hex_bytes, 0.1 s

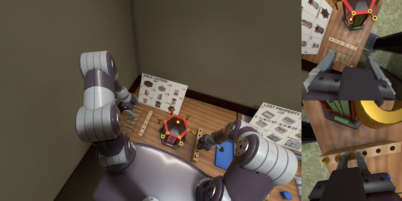R 361 921 249, -16 98 7, 39 0 92, 32. L -98 682 409, 35 93 -7, -19 0 -98, 94. Base. Camera 1814, 0 81 58, 100 0 0

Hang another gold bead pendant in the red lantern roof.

7FF7FC80180A801801FFF800800800800800800000800800800
